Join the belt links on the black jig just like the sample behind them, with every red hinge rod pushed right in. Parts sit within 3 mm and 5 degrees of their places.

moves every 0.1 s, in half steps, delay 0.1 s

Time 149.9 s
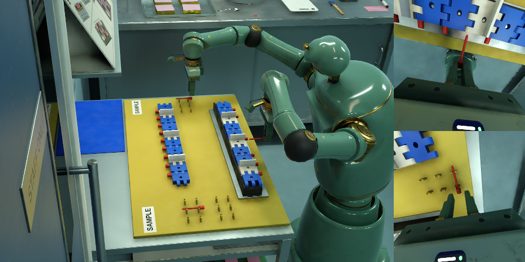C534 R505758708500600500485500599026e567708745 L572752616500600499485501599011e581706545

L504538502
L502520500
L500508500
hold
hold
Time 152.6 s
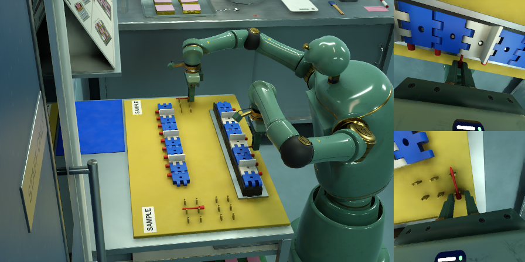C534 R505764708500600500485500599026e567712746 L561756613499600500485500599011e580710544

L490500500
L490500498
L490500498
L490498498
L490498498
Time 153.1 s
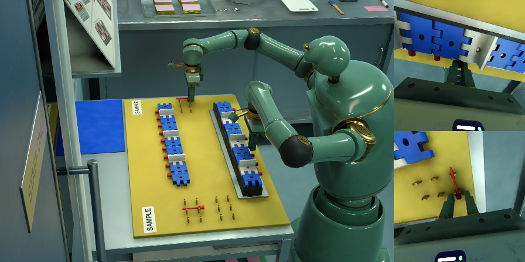C534 R505764708500600500485500599026e567712746 L558757613499600500485500599011e580710545

L492498500
L496500500
hold
hold
R502500500500500500475 L498500500500500502514
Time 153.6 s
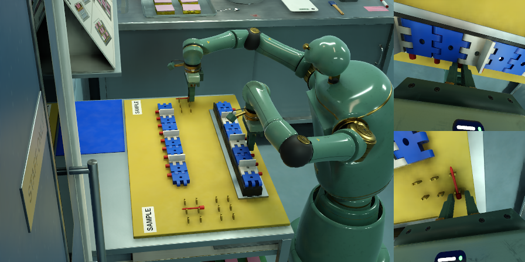C534 R505764708500600500485500599026e567712746 L557757613500600500485500599011e580710545

L498500500500500502512
R500498500
R500498500 L500498500
R500496500 L500496500
R502484500 L502484500
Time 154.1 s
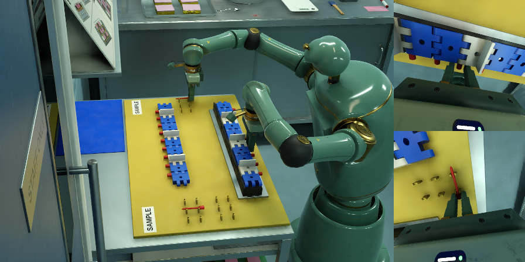C534 R505764707500600500485500599011e567712746 L557756613499600500485500599023e580710545

R504466498 L502466500
R512438491 L498448492
R527422479 L491440480
R550426456500498500500 L476456455
R573446437 L461478430500500500503
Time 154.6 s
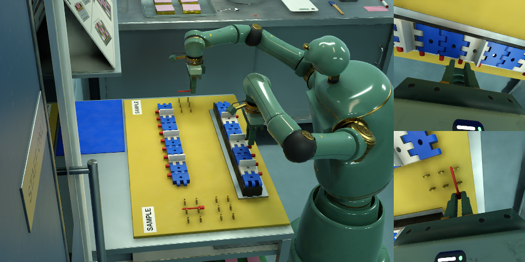C534 R510749703499600500485500599011e569704745 L554745608499600500485500599023e584704543

R587472424 L446494406
R596490416 L438498393498500500500
R598498414 L437500389
R598498414 L435500389
R598500414 L435500389
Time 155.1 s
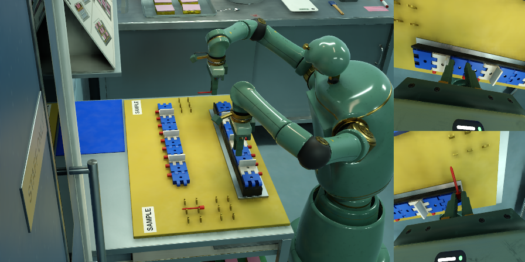C534 R532746684499600500485499599011e570701744 L540744584500600501485499599026e592705535

R600500414 L437502389498500500500
R600500414 L437512387
R596500416 L437524389
R587502424 L438542395
R575504435 L444552406
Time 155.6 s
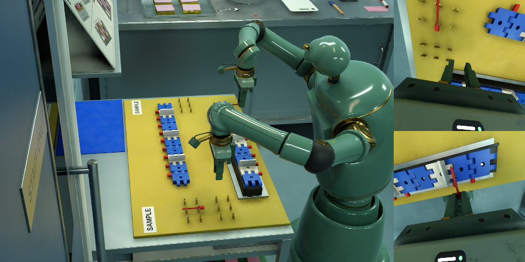C534 R558746660499600500485499599011e566699731 L522749553500600501485499599026e591707534

R554514454 L457546426
R529528473 L472528453
R512546489 L487512477
R504554496
R504542500 L500500500
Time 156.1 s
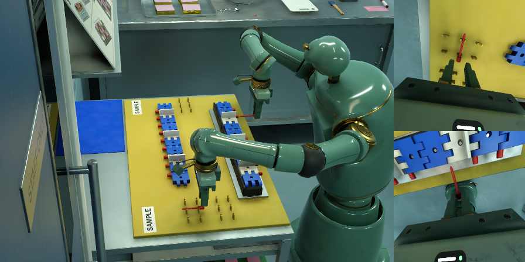C534 R566753653500600500485500599011e562704725 L515756541499600501485499599026e587711536

R502522500
R502508500
hold
hold
hold
R500500500 L502500500
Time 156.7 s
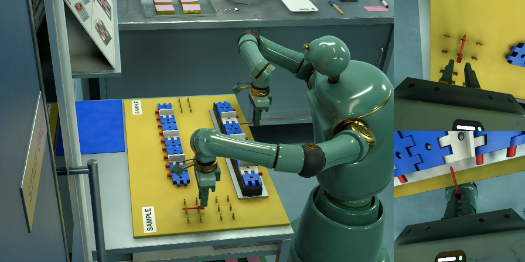C534 R566758653500600500485500599011e561706725 L515756541499600500485500599026e587711536

R496500500500502498500 L502504500
R492500498 L502508500
R492500498 L502510502500498500500
R490498500 L502510500
R490498500 L502508500
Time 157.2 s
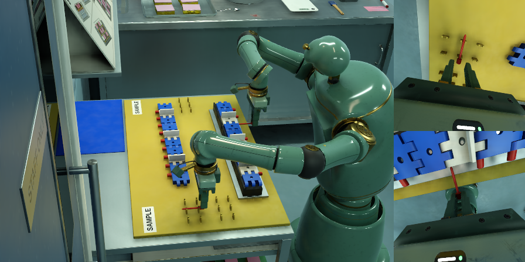C534 R564758653501600500485500599011e561707725 L516758541499600500484500599026e587712535

R486498499500502502500 L500510500
R500500500500502502500 L498498500
hold
hold
hold
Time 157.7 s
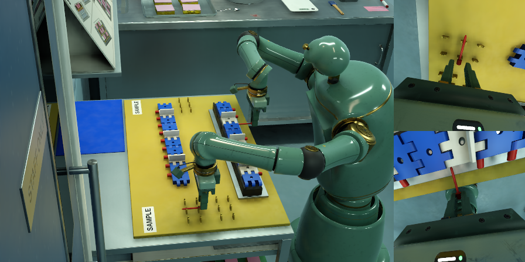C534 R564758653501600500486500599011e561707725 L515758541499600500484500599026e587712535

hold
hold
R506500502
R512500503
R510498502
R506498500
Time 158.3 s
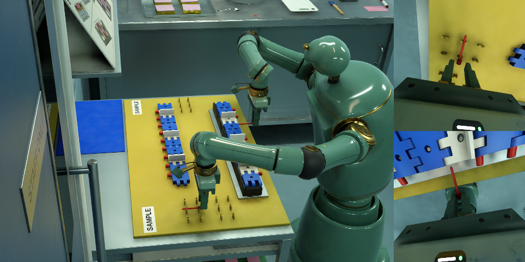C534 R566758653501600500486500599011e561707725 L515758541499600500484500599026e587712535

hold
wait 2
R500498500500500502500
R498498500500500504500
R494500500500500504500
R492500500
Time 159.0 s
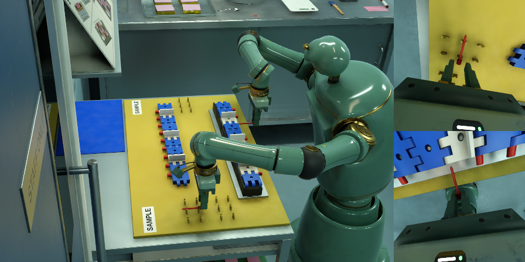C534 R565758653499600500486500599011e561706725 L515758541499600500484500599026e587712535

R490500500
R490498500
R490498498
R490500498
R490500498
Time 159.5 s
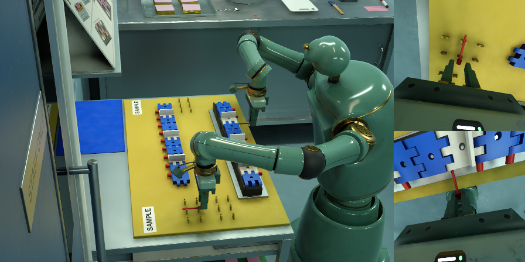C534 R562758652499600500486500599011e561706725 L515758541499600500484500599026e587712535

R488500499
R488500499
R490500500
R490500498
R490500498
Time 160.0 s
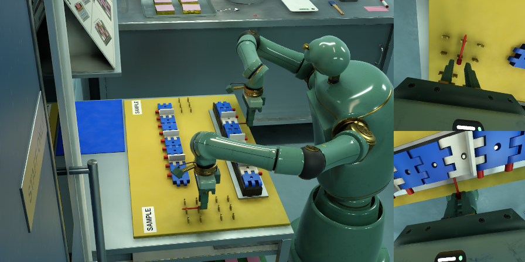C534 R559758652499600500486500599011e561706724 L515758541499600500484500599026e587712535

R490500500
R490500500
R488500499
R488500497
R490500498
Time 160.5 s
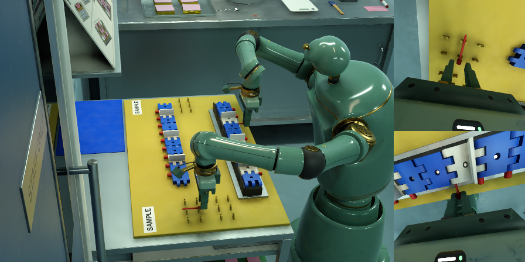C534 R556758651499600500486500599011e561706724 L515758541499600500484500599026e587712535

R490500498
R488500499
R490500500
R490500498
R490500498
